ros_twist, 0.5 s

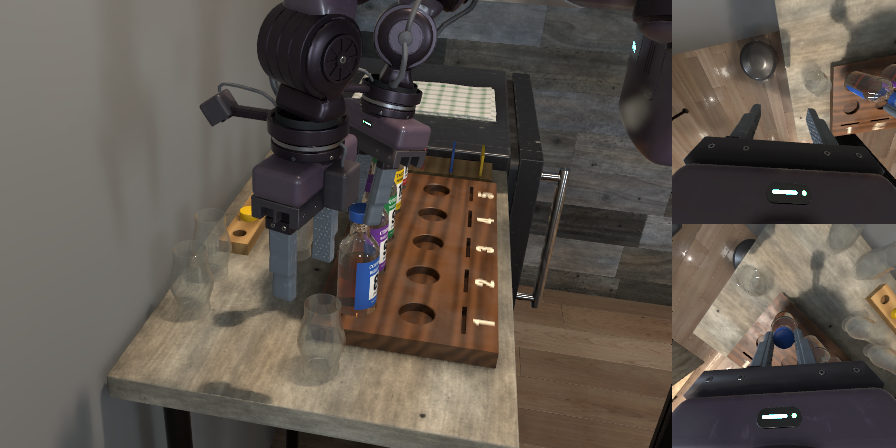R 447 163 1025, 14 15 -98, 73 -68 0, 29. L 474 353 1057, 0 0 -100, -27 -96 0, 66. Base. Camera 351 894 1414, 15 -86 -49, -98 -19 4

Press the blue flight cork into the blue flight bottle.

right_twist: {linear: {x: 0.001, y: 0.001, z: -0.006}, angular: {x: 0.00, y: 0.00, z: 0.00}}
right_gripper: {position: 0.000}
left_twist: {linear: {x: 0.000, y: 0.000, z: 0.000}, angular: {x: 0.00, y: 0.00, z: 0.00}}
left_gripper: {position: 0.066}
cmd_vel: {linear: {x: 0.000, y: 0.000}, angular: {z: 0.000}}
